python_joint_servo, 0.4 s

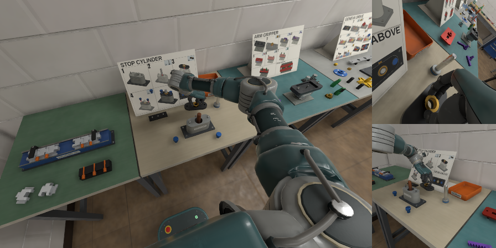R joints 72 33 -91 69 50 -97 125, 622 -267 84, -2 0 -100, 8 -100 -1, 25, tips 14 28 124, 24 67 125, 6 69 125, -10 42 56, -22 42 51. Torso joints 810. Base. Head -20 55. Camera 123 -29 671, 54 -20 -82, -34 -94 0
arm.servo_j([1.261, 0.576, -1.590, 1.201, 0.869, -1.685, 2.183])
arm.gripper.move(0.025)
arm.move_thumb(0.014, 0.028, 0.124)
arm.move_index(0.024, 0.067, 0.125)
arm.move_middle(0.006, 0.069, 0.125)
arm.move_ring(-0.010, 0.042, 0.056)
arm.move_little(-0.022, 0.042, 0.051)
torso.move(0.810)
base.move(0.000, 0.000, 0.000)
head.move(-0.350, 0.958)

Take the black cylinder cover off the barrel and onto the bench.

arm.servo_j([1.172, 0.472, -1.578, 0.979, 0.837, -1.593, 2.204])
arm.gripper.move(0.011)
arm.move_thumb(0.017, 0.050, 0.117)
arm.move_index(0.022, 0.055, 0.122)
arm.move_middle(0.006, 0.059, 0.121)
arm.move_little(-0.021, 0.041, 0.052)
